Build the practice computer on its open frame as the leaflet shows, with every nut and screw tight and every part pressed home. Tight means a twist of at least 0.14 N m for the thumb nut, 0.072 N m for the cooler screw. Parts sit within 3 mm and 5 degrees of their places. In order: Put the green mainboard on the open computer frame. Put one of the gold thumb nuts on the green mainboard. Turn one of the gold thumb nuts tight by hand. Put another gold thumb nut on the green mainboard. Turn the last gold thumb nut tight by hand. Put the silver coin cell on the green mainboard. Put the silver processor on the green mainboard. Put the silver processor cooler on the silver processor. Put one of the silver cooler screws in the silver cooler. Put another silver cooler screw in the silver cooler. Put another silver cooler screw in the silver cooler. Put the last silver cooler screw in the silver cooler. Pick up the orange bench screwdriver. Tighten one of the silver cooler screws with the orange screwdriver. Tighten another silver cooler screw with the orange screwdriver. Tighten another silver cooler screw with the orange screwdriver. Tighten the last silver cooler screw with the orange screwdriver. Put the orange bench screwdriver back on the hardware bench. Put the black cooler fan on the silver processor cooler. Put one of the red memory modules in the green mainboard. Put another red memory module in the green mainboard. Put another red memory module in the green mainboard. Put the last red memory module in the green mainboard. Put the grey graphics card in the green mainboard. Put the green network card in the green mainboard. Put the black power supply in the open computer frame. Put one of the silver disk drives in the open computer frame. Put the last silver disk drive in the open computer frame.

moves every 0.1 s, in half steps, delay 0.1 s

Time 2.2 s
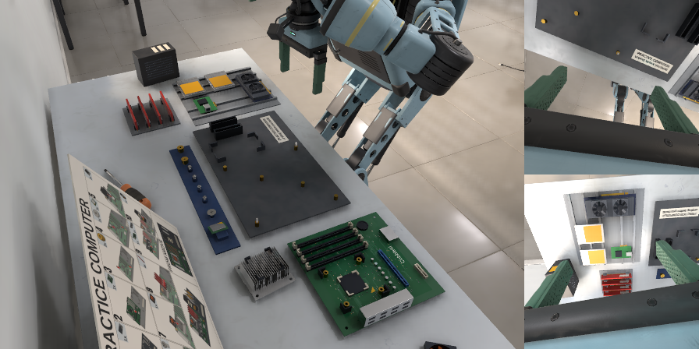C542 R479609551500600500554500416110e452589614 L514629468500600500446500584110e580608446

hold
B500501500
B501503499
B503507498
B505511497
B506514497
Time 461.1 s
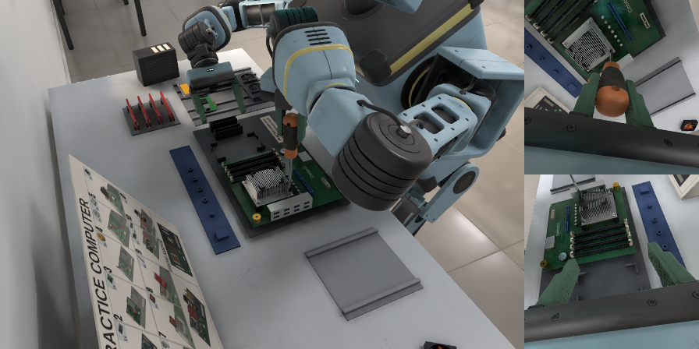C542 R469655472533557425408500460090e472637586 L507635426500600498588499453032e530593354

L500502500500516500500
L500504500500516500500
L500504500500516500500
L500502500500516500500
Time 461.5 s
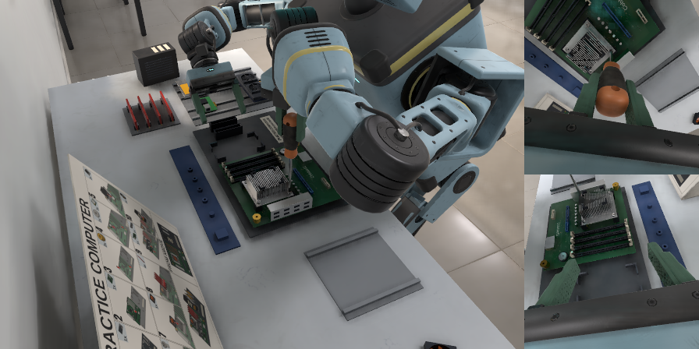C542 R469655472533557425408500460090e472637586 L507635426500600498582499443032e529594354

L500502500500516500500
L500502500500516500500
L500504500500516500500
L500504500500516500500
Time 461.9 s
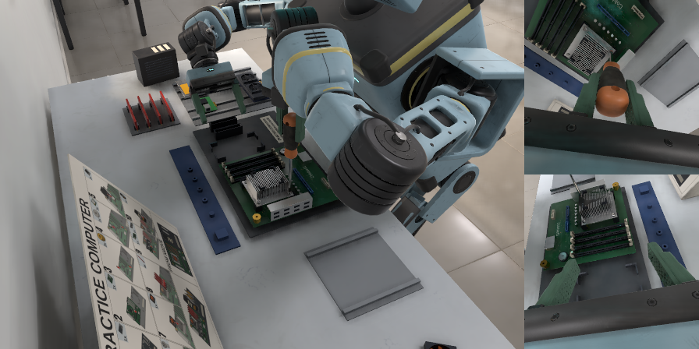C542 R469655472533557425408500460090e472637586 L507635426500600498575499434032e529595354

L500502500500516500500
L500502500500518500500
L500504500500518500500
L500504500500516500500
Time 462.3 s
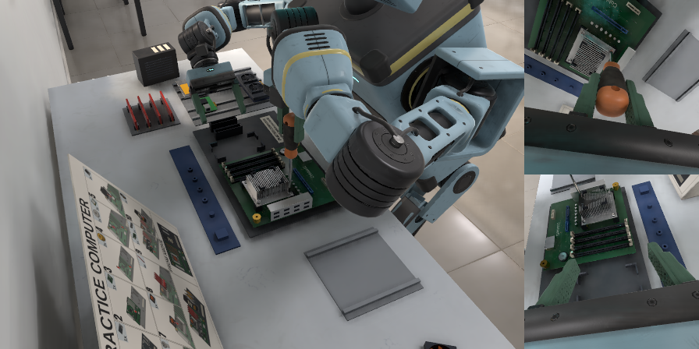C542 R469655472533557425408500460090e472637586 L507635426500600498565499424032e528596354

L500502500500516500500
L500502500500516500500
L500502500500516500500
L500504500500516500500
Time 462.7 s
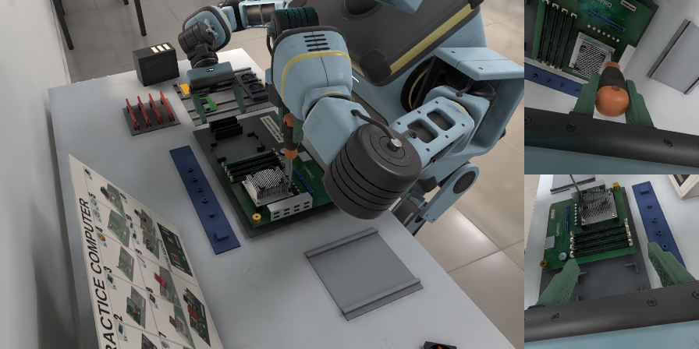C542 R469655472533557425408500460090e472637586 L507635426500600498556499417032e528597354

L500504500500516500500
L500502500500516500500
L499502498502516499500
L499502498502516499500
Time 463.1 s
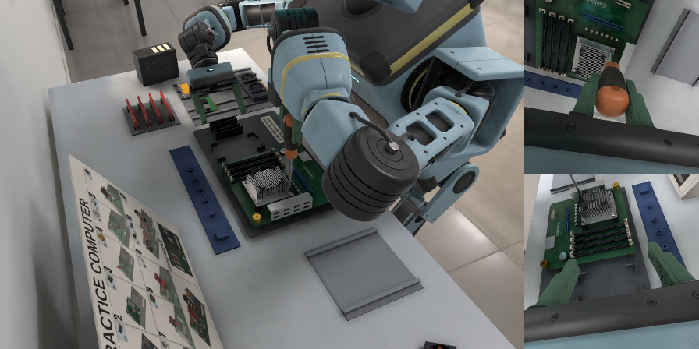C542 R469655472533557425408500460090e472637586 L507636426500600498545499411032e527598354

L500502500500516500500
L500502500500516500500
L500502500500516500500
L500500500500494500500
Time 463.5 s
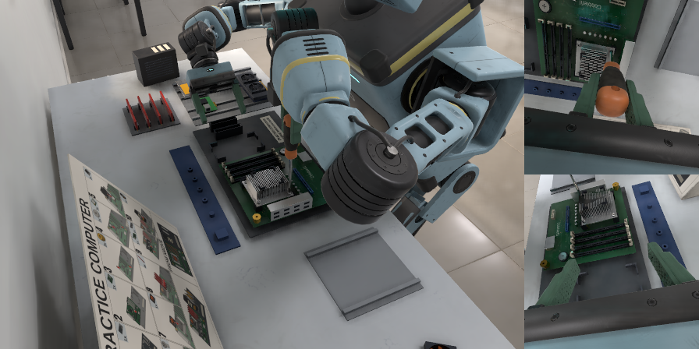C542 R469655472533557425408500460090e472637586 L507636426500600499534499406032e527600354

hold
hold
hold
hold
hold
L500502500
hold
L500504500
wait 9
L500506500
hold
L500508500
L500508500500508500500
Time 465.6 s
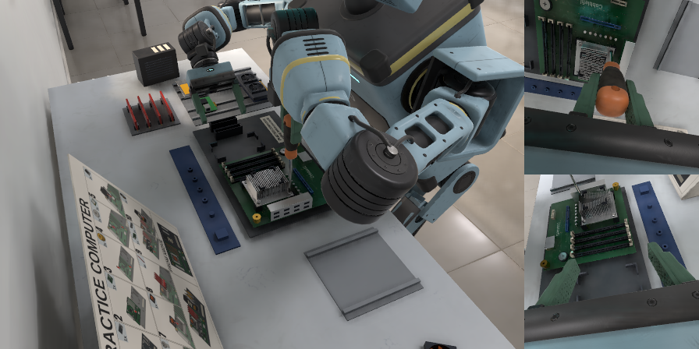C542 R469655472533557425408500460090e472637586 L507636426500600499539499408032e527599354

L500508500500520500500
L500506500500530500500
L500506500500534500500
L499506498502534499500
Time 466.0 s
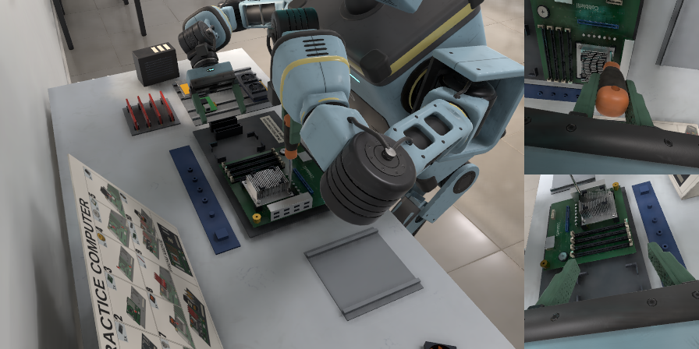C542 R469655472533557425408500460090e472637586 L507636426500600498524499403032e526601355

L499508498502532499500
L500508500500532500500
L500506500500534500500
L500506500500534500500
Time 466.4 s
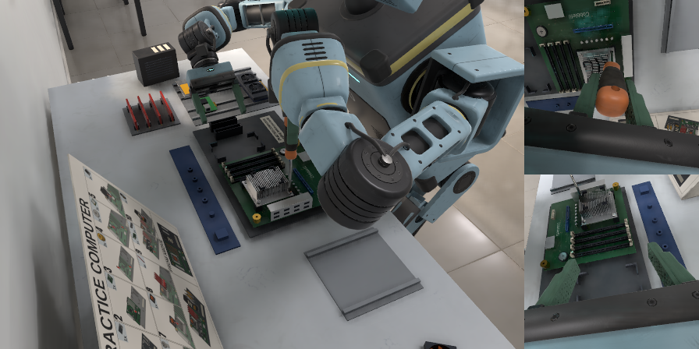C542 R469655472533557425408500460090e472637586 L507636426500600499500499400032e526603355

L500508500500534500500
L500508500500534500500
L500506500500534500500
L500506500500534500500
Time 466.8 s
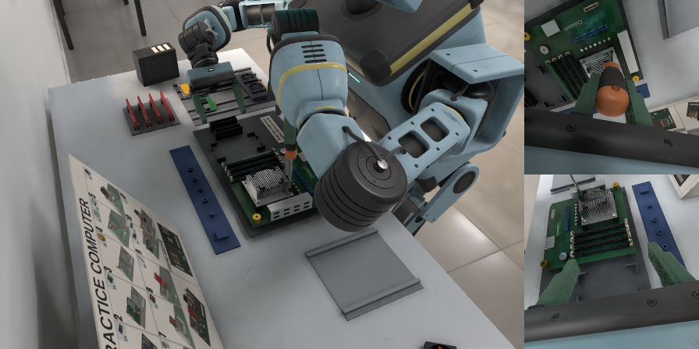C542 R469655472533557425408500460090e472637586 L507636426499600499475499403032e525605355

L500508500500534500500
L500508500500534500500
L500506500500534500500
L499506498502534499500
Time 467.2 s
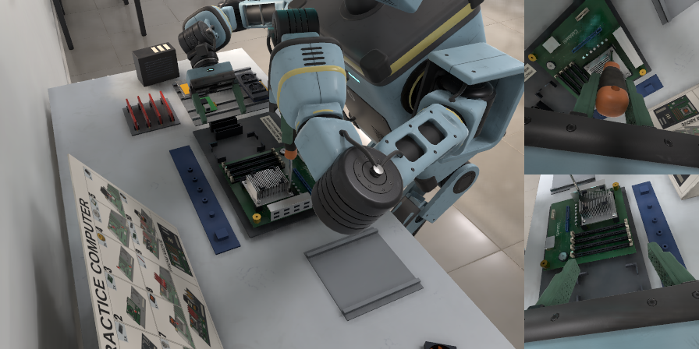C542 R469655472533557425408500460090e472637586 L507636426499600499451499413032e524608356

L499508498502534499500
L501508502500532500500
L500506500500532500500
L500502500500524500500
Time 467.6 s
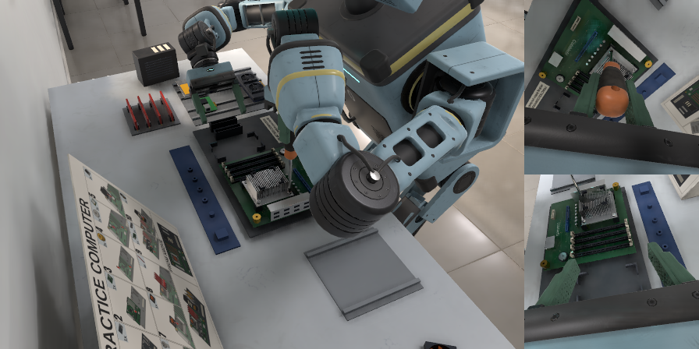C542 R469655472533557425408500460090e472637586 L507636426499600499431499427032e523610356

L500498500500508500500
L500496500500496500500
L500498500500492500500
L500498500500492500500
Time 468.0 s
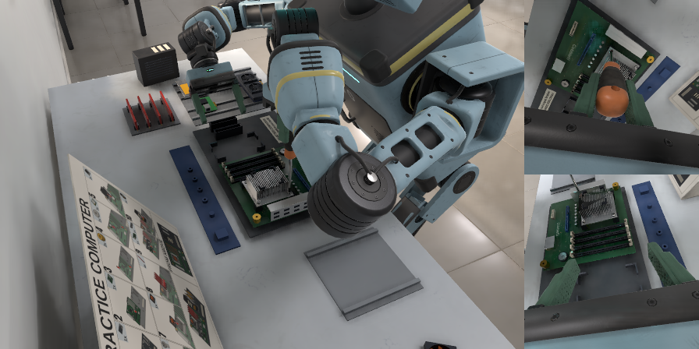C542 R469655472533557425408500460090e472637586 L507635426499600500428499431032e523610357

L500496500
L500496500
L500496500
L500496500
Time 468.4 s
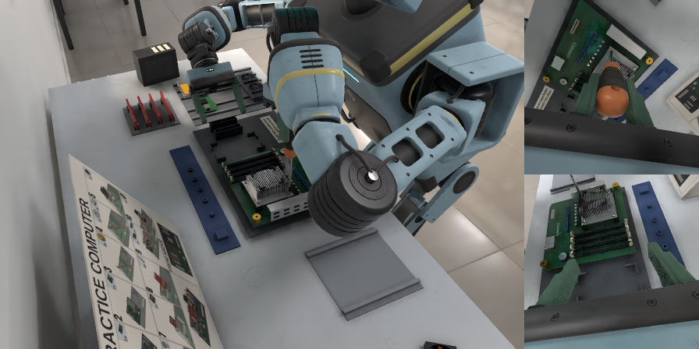C542 R469655472533557425408500460090e472637586 L507635426499600499430499429032e523609357

hold
hold
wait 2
Le504494495
hold
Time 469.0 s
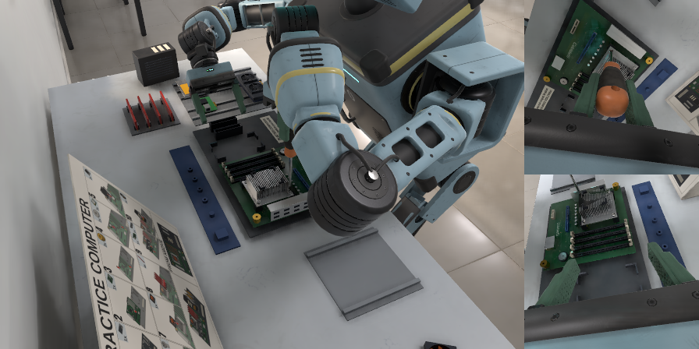C542 R469655472533557425408500460090e472637586 L507634426499600500430499429032e523608356

L502500499501494502500e511484491
L502500499501462502500e524450486
L500498500500428500500e536416483
L501498502500414500500e530428491
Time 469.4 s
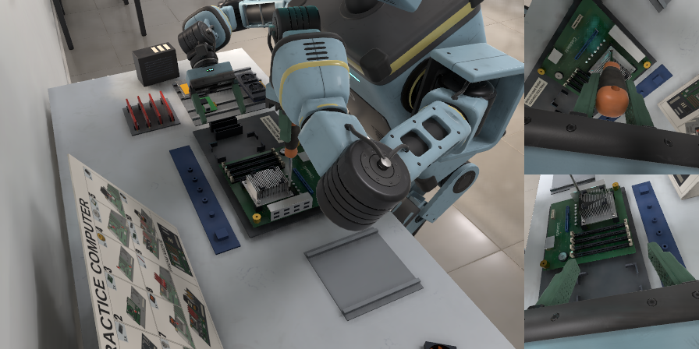C542 R469655472533557425408500460090e472636586 L507635426499600499452499412032e528598354

L500498500500410500500
L500498500500410500500e512474497
L498498501500410500500
L500500500500412500500
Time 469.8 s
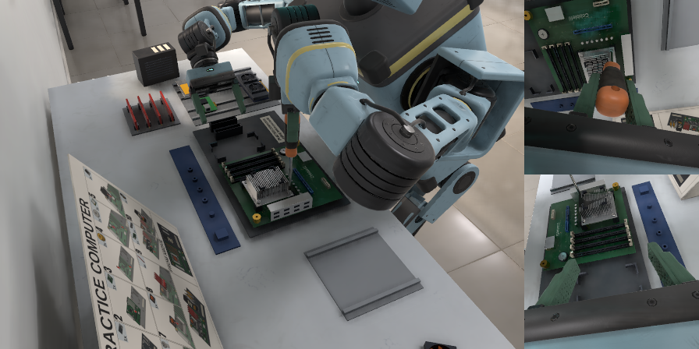C542 R469655472533557425408500460090e472637586 L507634426500600499519499402032e531591354

L500500500500412500500e512476497
L499500498500410500500
L500500500500410500500
L501500502500410500500
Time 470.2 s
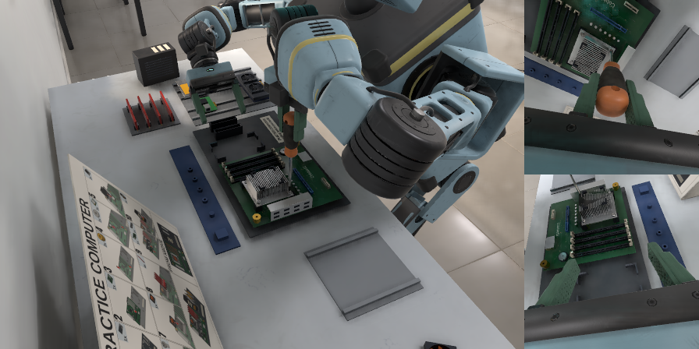C542 R469655472533557425408500460090e472637586 L507635426500600499576499435032e533586354

L502498499500410500500
L500498500500412500500
L500500500500412500500
L500500500500410500500e514474503
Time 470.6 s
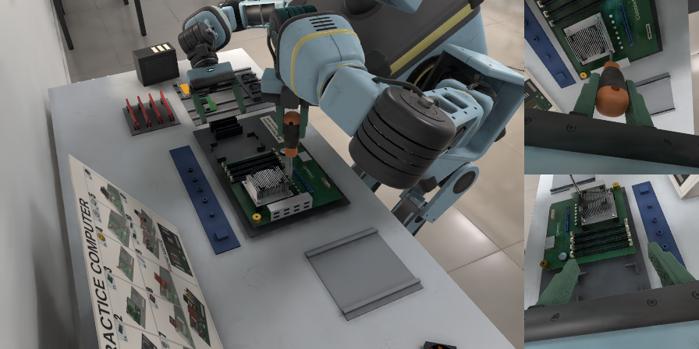C542 R469655472533557425408500460090e472637586 L507634426501600499600499497032e535582354

L500500500500410500500
L500498500500410500500
L500498500500410500500e515474505
L500498500500410500500
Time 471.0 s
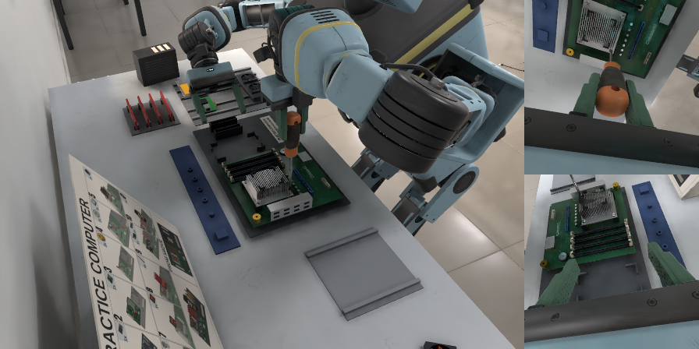C542 R469655472533557425408500460090e472637586 L507634426501600500579499561032e538577355

L500500500500410500500e503496498
L502500499501412502500
L500500500500410500500e500506496
L501500502500410500500
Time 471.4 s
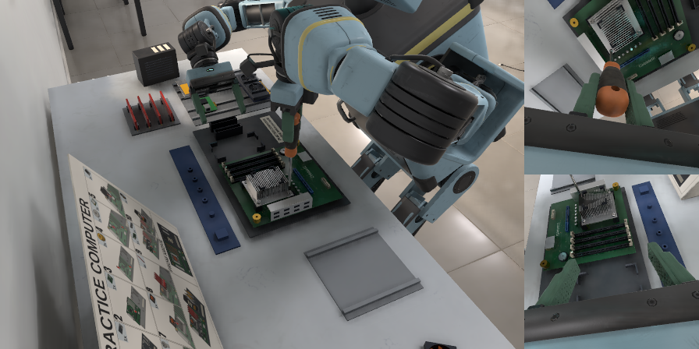C542 R469655472533557425408500460090e472637586 L507634426500600501522499598032e539576355

L500500500500410500500e503496501
L500500500500410500500e501500497
L499500498502412499500e498506497
L500500500500410500500e499506498
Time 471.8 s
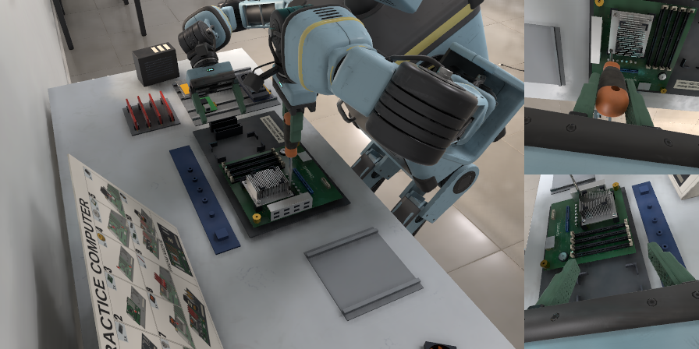C542 R469655472533557425408500460090e472637586 L507634426500600501456499590032e539576355

L500500500500416500500e496508498
L500500500500448500500
hold
L500500500
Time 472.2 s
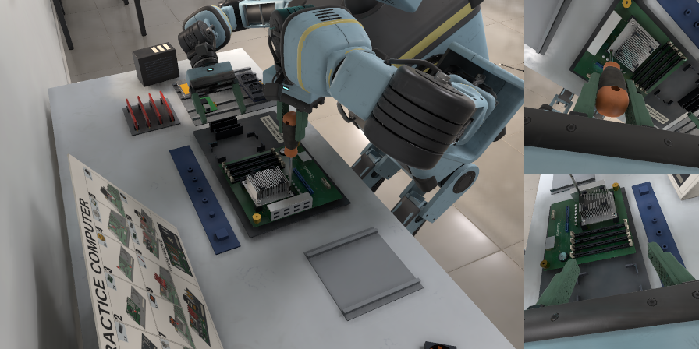C542 R469655472533557425408500460090e472637586 L507635426500600501424499565032e538577355

L500498500500500500500
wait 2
L498500501
L498502501
L500504500
L500506500
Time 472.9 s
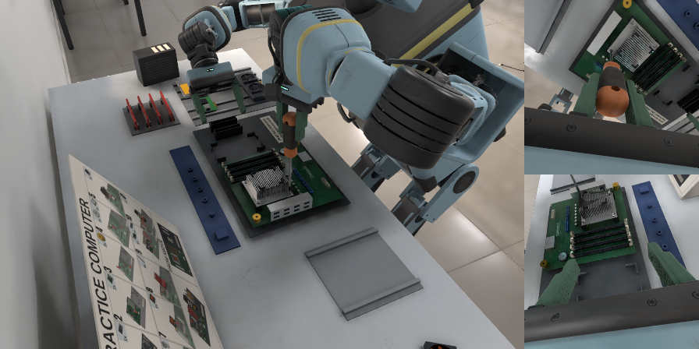C542 R469655472533557425408500460090e472637586 L507635426500600501424499565032e538577355

L500506500
hold
L500504500
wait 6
L500506500
hold
L500508500
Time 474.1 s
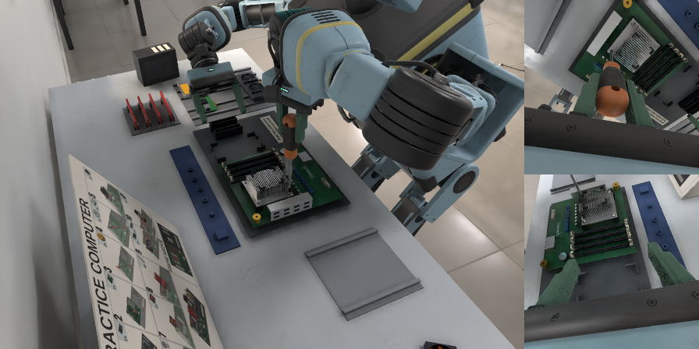C542 R469655472533557425408500460090e472637586 L507636426500600501424500565032e538577355

L500508500500512500500
L500506500500536500500
L500506500500552500500
L500506500500558500500
